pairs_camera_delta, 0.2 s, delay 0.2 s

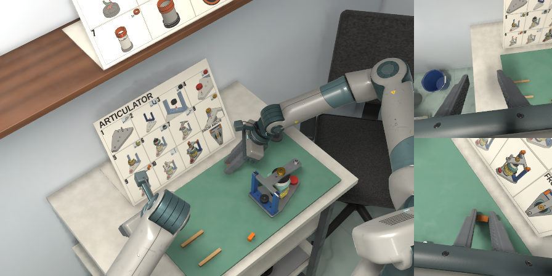R 70 88 1858, -48 55 68, 1 -77 64, 27. L -167 197 1370, -35 20 91, 75 -52 41, 60. Camera 1522, -2 -64 -77

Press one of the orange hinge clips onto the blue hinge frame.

R: position x=-1 y=-6 z=-6 grip=-17 | L: position x=+0 y=+0 z=+0 rotation rx=+0.1 ry=+0.0 rz=+0.0
